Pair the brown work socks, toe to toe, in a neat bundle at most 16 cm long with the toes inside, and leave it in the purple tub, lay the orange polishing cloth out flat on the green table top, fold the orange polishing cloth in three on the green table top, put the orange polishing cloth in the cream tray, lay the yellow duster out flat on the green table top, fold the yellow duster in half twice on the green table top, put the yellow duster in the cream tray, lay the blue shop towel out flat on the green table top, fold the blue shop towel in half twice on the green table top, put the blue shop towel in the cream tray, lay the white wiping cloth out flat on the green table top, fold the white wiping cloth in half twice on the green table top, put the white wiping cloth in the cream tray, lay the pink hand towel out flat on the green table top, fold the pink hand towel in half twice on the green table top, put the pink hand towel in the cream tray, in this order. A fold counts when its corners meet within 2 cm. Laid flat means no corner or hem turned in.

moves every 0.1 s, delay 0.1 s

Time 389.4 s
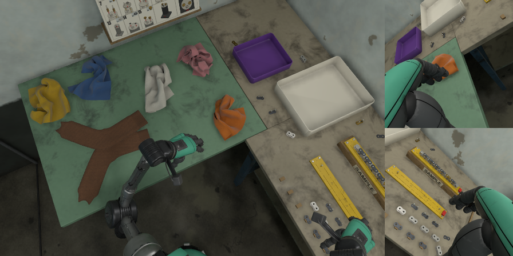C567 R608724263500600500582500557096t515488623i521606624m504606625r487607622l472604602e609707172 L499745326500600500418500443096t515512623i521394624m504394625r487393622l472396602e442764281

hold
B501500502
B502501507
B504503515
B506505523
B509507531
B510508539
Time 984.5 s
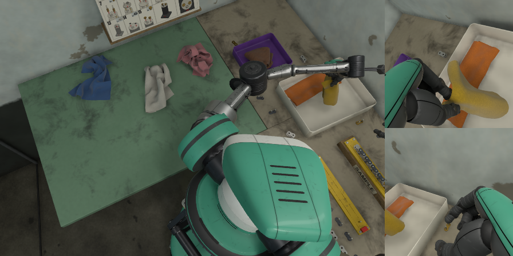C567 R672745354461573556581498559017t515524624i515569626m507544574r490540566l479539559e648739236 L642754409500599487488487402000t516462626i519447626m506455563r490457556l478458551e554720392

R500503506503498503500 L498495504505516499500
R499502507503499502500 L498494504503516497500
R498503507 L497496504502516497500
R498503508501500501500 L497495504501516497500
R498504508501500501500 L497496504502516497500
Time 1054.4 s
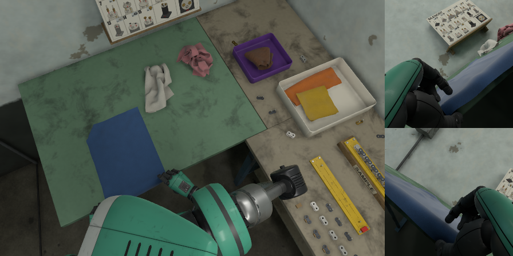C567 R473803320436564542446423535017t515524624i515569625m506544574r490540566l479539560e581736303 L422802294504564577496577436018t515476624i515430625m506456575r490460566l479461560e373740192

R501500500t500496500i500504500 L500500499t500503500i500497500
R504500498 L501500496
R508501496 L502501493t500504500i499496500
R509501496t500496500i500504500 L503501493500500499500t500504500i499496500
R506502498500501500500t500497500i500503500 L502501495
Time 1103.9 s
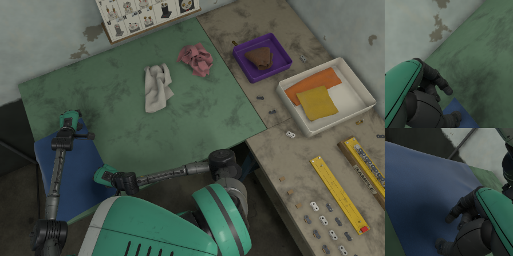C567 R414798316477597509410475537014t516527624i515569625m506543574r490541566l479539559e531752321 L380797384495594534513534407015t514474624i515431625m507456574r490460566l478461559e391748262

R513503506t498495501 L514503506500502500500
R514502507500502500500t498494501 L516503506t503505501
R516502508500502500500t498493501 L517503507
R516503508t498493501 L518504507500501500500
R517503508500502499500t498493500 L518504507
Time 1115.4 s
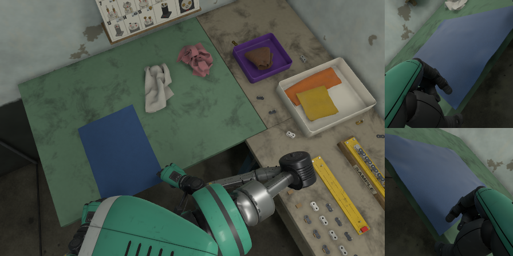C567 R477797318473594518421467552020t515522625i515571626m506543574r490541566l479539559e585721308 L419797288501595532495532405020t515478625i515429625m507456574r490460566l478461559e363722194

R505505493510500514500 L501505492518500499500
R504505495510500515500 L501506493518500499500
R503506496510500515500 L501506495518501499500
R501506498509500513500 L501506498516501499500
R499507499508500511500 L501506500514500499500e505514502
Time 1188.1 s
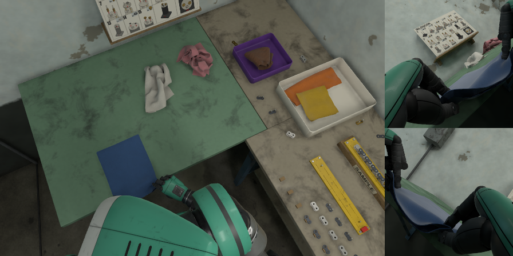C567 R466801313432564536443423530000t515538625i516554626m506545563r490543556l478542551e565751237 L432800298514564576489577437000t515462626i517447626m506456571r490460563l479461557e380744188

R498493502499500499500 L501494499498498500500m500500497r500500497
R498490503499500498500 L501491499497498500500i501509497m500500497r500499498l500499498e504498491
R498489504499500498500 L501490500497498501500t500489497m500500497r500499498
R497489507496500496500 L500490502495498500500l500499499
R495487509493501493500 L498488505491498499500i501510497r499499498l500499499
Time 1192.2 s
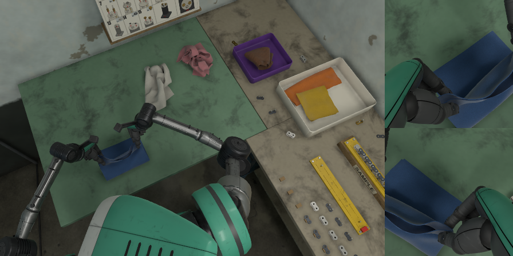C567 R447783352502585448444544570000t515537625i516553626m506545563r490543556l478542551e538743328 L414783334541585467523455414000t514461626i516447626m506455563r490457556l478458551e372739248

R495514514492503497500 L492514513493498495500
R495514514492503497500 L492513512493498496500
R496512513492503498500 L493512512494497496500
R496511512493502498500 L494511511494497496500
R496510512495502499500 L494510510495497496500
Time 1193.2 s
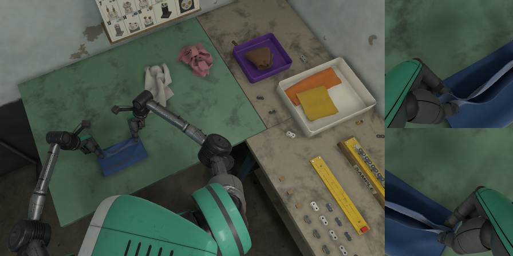C567 R442794362501572430453562563000t515537625i516553626m506545563r490543556l478542551e522742330 L408794344555572458523438425000t514462626i517447626m506455563r490457556l478458551e380739261

R499506503 L499505503
R499505502 L499505503
R499505502 L499505502
R499504502 L499504501
hold
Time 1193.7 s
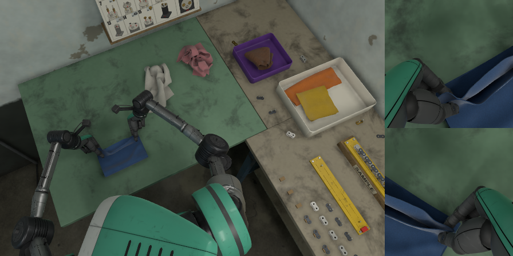C567 R441796364501572431453562563000t515537625i516553626m506545563r490543556l478542551e520742330 L408796345555572458523438425000t514462626i517447626m506455563r490457556l478458551e382740262

L500501500
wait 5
R501499500 L500499499
hold
hold
hold
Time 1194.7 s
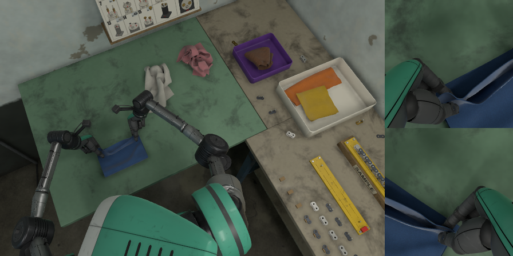C567 R442796364501572431453561563000t515537625i516553626m506545563r490543556l478542551e520742330 L408796345555572458523438425000t514462626i517447626m506455563r490457556l478458551e382740262

hold
R501498498 L501498498t502483494i503516494
R502497497t501513496i502489496m500499503r499499502l500499501 L501497497t502487496i502512496m500500502r500501502l500501501
R502497497t500503498i500500499m500499506r500499503l501499503 L501497496t501497498i499501499m500501506r500501503l501501503
R502497498t500503499i500501500m500498508r500498508l501498507 L500497497t500498498i498500499m500503509r500502508l501502507
Rt500496499i499506499m500499508r500499505l500499505 Lt501503498i498491500m500501509r500502507
Rt500492500i499510499m500500506 Lt501506498i498486499
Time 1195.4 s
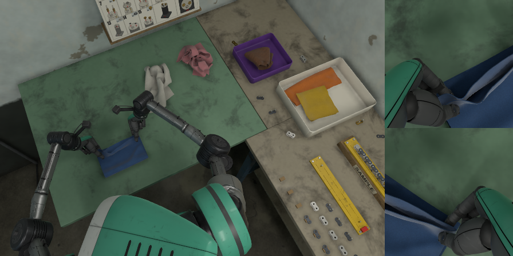C567 R442795363501572431453561563000t515538625i516555626m506543570r490541562l479540556e521742330 L408795344555572458523438425000t514464625i517448626m506458570r490459562l479460556e381740261

R500499499i499509499m500500502r500500502l500500502 Li498487497r500500502l500500502
Rt500496500i499504500m500501501 Lt500504500i500495499r500500502
Rr500500502 Lt500501501i500500501
Rt500501500r500500502l500500501
Rr500499501 Li500502501
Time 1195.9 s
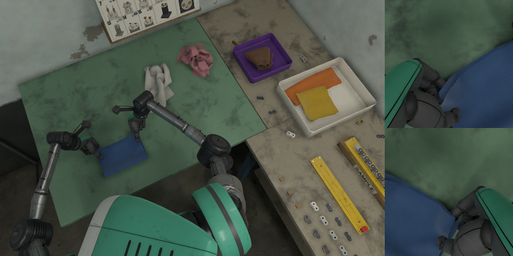C567 R442795363501572431453561563008t515531624i515563625m506544574r490541565l478539558e522742330 L408795344555572458523438425008t515469624i515436625m506457574r490459566l478460559e381740261

R500500501r500499501
R499500502l501500501 L499499502i500501500
R498500504 L498499504
R497500506 L497500507
R496500508 L496501509
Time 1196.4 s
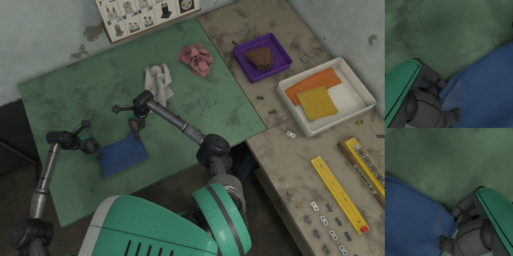C567 R442795364501572431453561563007t515532625i515563625m506544574r490540566l479539560e520741330 L407795345555572458523438425007t515469624i516438626m506457574r490459566l478460559e382739263

R495500510 L495500510
R494500511t500499500 L495499511
R493499512 L494499512
R493498513i500501500 L494498513t500501500i500499500
R494497512 L494498512
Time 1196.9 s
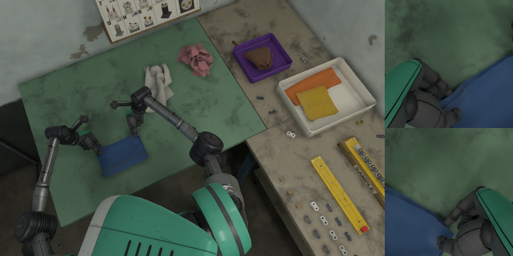C567 R439795369501572431453562563008t515531625i515563625m506544574r490540566l479539560e512737332 L405795351555572458523438425007t515469624i516438626m506457574r490459566l478460559e385736269

R495496510t500498500i500502500 L495496510t500502500i500498500
R497493507 L496493507
R498489504t500497500i500502500 L498489504t500502500i500498500
R499485502 L499485502t500502500i499498500
R500483502501499500500i499502500 L499484501501501500500i499498500
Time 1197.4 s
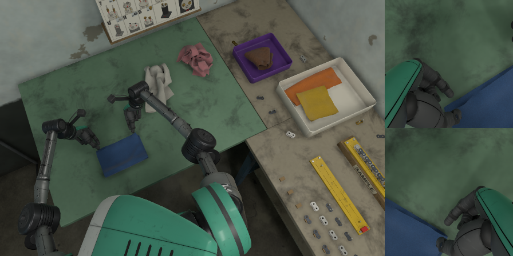C567 R437792373501572431453561563011t515528625i515565625m506544575r490540566l479539560e509734333 L403792355555572458523438425011t515472625i516435626m506457574r490459566l478460559e387733272

R500485500505495500500 L500484500503505504500
R500487498510491501500t501499500i500502500 L501486498506509507500t500501500i500498500
R501488496512488501500t500499500 L502487497508512510500
R502488495512487500500t500498500e516499503 L502489496508513510500t500501500e488496491
R503488495513487500500t500499500 L503489495508513510500t500501500i500499500
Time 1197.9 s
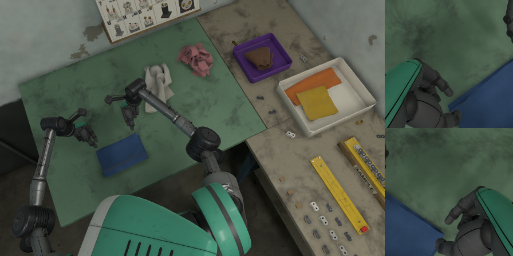C567 R438785373509581442444552564014t515527625i515567625m506544575r490540566l479539560e515734334 L402785354541581458519447417013t515473624i515433626m506457574r490459566l478460559e382732269

R504489494513487500500t500499500i500501500 L502489494508513509500t500501500i500499500
R505490493512487500500 L502490493508513509500t500501500
R505490492512487500500t500499500 L502491492508513510500t500502500i500499500
R506492491512488501500 L502491490508512510500t500501500
R507493489512488501500t500499500i499501500 L502492489508512510500t500501500i500499500
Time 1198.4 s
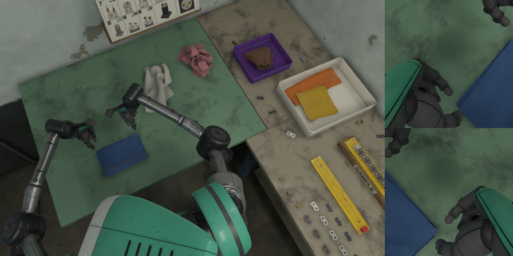C567 R440780371519591465430538560016t515525625i515568625m506544575r490540566l479539560e524735335 L402781351517592464507462408016t515475624i515432626m506457574r490459566l478460559e376732263

R509494488512488500500t500499500 L502493488508513510500
R509495488512488500500i500501500 L502495488507512509500
R506497493508492500500 L501497492504508506500
R502499497
R500500500
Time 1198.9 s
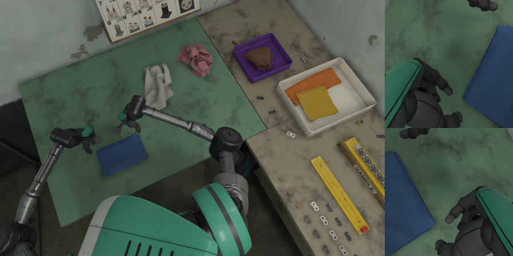C567 R444778367523596486420527553017t515525624i515569625m506544575r490540566l479539560e532735334 L403778347498596473495473404016t515475624i515431626m506457574r490459566l478460559e372732257

hold
hold
R505504488501499502500 L505503490502501499500
R510509476502498503500 L510507480504502499500
R513513470502497504500 L513509474505502500500
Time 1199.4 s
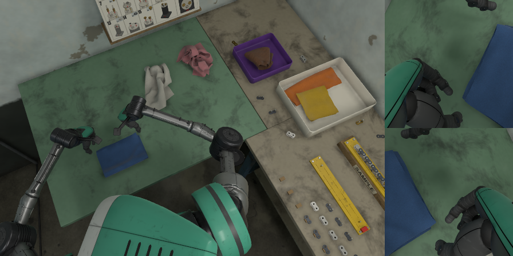C567 R445780365522597486419526552017t515525624i515569625m506544575r490540566l479539560e536737333 L404779345498597474494474404016t515475624i515431626m506457574r490459566l478460559e371733254

R513512472503497504500 L512508475505502500500
R512512474502498505500 L511508477505502499500
R511512476502498504500 L509509479505503499500
R509512478502498504500 L509508480504503499500
R509512480502497504500 L509508481504502499500
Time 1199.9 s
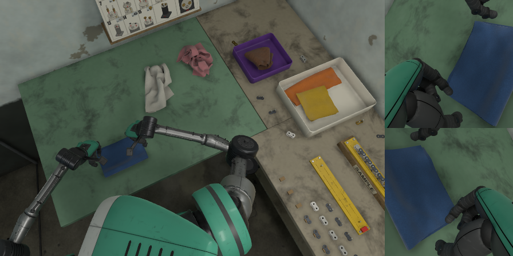C567 R451786352515599491415517550017t515525624i515569625m506544575r490540566l479539560e548741327 L409784334498599483489483402016t515475624i515431626m506457574r490459566l478460559e367736242

R509512482 L510508482
R509511484 L511509483501501500500
R507511487500500500500 L509508487
R505510490 L507506491
R502509494 L504503495
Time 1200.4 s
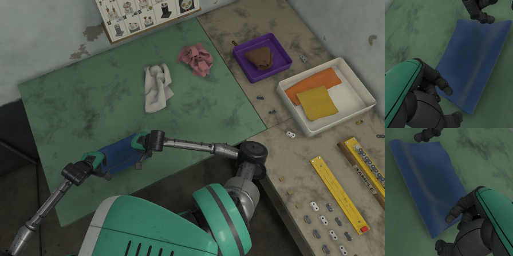C567 R455792344512599493413514548017t515525624i515569625m506544575r490540566l479539560e554742323 L414788326498599486488486402016t515475624i515431626m506457574r490459566l478460559e366737236

R501508497e501499500
R500507499
R500506500
R500505500
R500503499
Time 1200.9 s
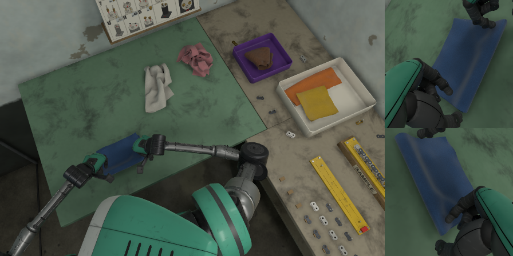C567 R455796342512599493413514548017t515525624i515569625m506544575r490540566l479539560e555742323 L415788325498599486488486402016t515475624i515431626m506457574r490459566l478460559e366738236

R501501498
R502500497
R503500496
R503500495
R503500496
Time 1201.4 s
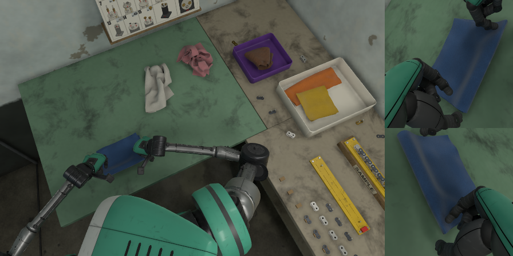C567 R456796341512599493413514548017t515525624i515569625m506544575r490540566l479539560e556742322 L415788325498599486488486402016t515475624i515431626m506457574r490459566l478460559e366738236

R502500497
hold
hold
hold
R500495500 L500502500
R499491501 L500504501
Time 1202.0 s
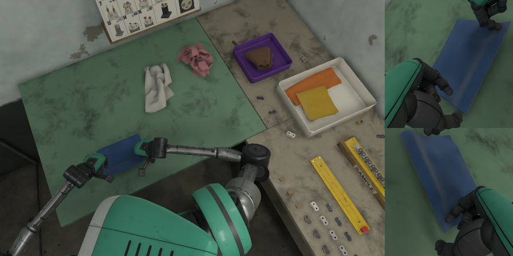C567 R457796340512599493413514548017t515525624i515569625m506544575r490540566l479539560e556742322 L415788325498599486488486402016t515475624i515431626m506457574r490459566l478460559e366738236

R499491501 L500505501
R498493501 L500504501
R498496502 L499504501
R497497503 L499504501
R497499505 L499504501e499498501
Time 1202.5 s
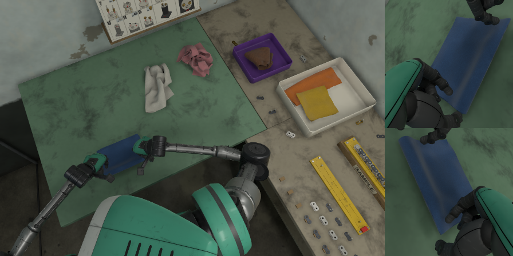C567 R456793341512599493413514548017t515525624i515569625m506544575r490540566l479539560e555741323 L415791325498599486488486402016t515475624i515431626m506457574r490459566l478460559e367738236

R495499507 L500503501
R494499508 L499502501
R493499508 L500502501
R496499505
hold
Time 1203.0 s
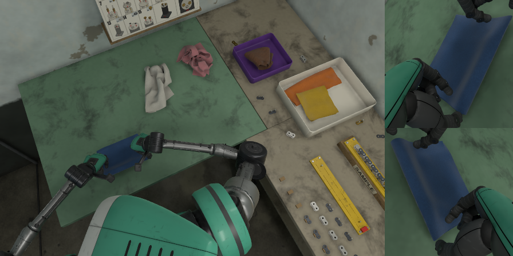C567 R453793344512599493413514548017t515525624i515569625m506544575r490540566l479539560e552742324 L414792326498599486488486402016t515475624i515431626m506457574r490459566l478460559e367738236

R500500500 L500500499
hold
R500500500
R501502499t500497500i499503500 L500502499t500504500i499497500
R502505498 L501505498
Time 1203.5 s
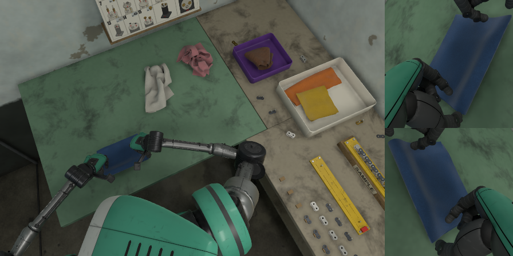C567 R453793344512599493413514548017t515524624i515569625m506544575r490540566l479539560e552742324 L414792326498599486488486402017t515475624i515431626m506457574r490459566l478460559e367738236

R503507496t500495500i500505500 L501508496t500504500i500496500
R502507497t500496500i500504500 L501508496t500504500i500496500
R502507498 L501507497
R501506499 L500506499
R501505500 L500505500
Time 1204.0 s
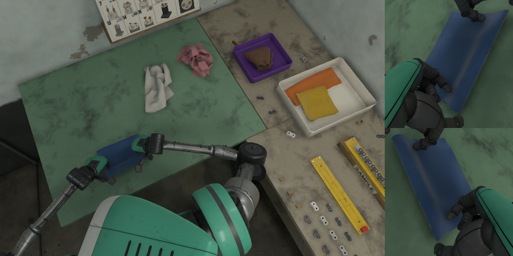C567 R454796343512599493413514548026t515519624i515575625m506544575r490540566l479539560e553743323 L415796324498599486488486402025t515481624i515425626m506457574r490459566l478460559e367739235

R500504500 L500504500
R499503500 L500503500
R499503499 L500503500i500499500
Li500498500
L500503499
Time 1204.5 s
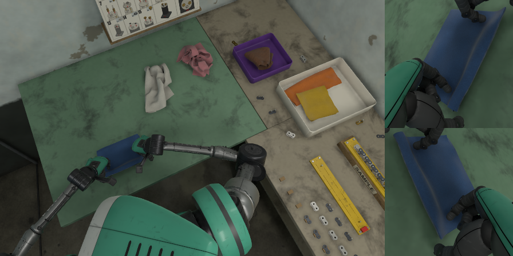C567 R454798343512599493413514548025t515519624i515575625m506544575r490540566l479539560e553743323 L415797325498599487487487402025t515482624i515426625m506457574r490459566l478460559e368740235

hold
R501501499 L500503498i500497500
R502501497 L501502496
R503501495i501501501 L502502494
R504501493 L504502492i500498501
R505501491 L505503490
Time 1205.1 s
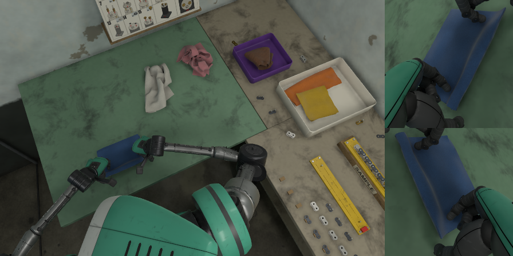C567 R454798342511599494413513548026t515519624i515576626m506544575r490540566l479539560e554743322 L415797323498599487488487402027t515482624i515423625m506457574r490459566l478460559e367740234

R506502489 L505503488
R507502487 L506503486i501502500
R507502486 L507504485
R508502485 L507504484i501503500
R508502485i500498499 L507503483i501503500
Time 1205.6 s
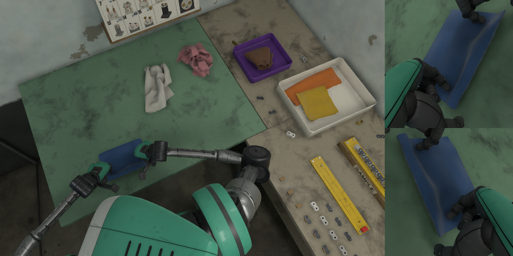C567 R457797337511599494413513548027t515519624i515577626m506544575r490540566l479539560e558743320 L418797318498599488488488402028t515482624i514422625m506457574r490459566l478460559e367740230

R508502484 L508503482i501504500
R508502484 L508503483
R509501483i500499500 L508503483i501503500
R509501483 L508503483
R509502484 L509503482i501502500
